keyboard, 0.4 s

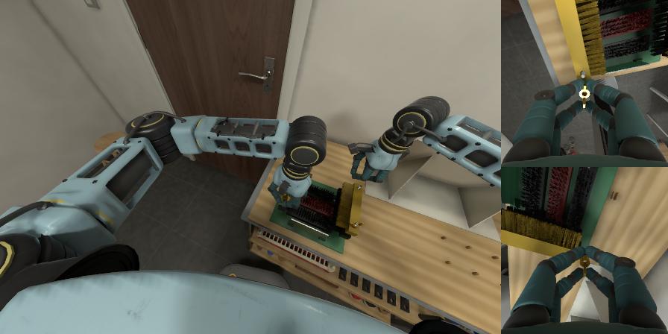R 344 439 284, 0 100 2, 11 -2 99, 0, tips 18 -6 131, 19 8 131, -19 7 131, -19 -7 130. L 97 433 206, 0 100 0, 78 0 -63, 0, tips 19 8 130, 19 -7 131, -19 -8 131, -19 7 131. Base. Head 11 54. Camera 612, 0 81 58, 100 0 0

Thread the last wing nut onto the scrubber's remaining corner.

R> d8 f2 s10 q1
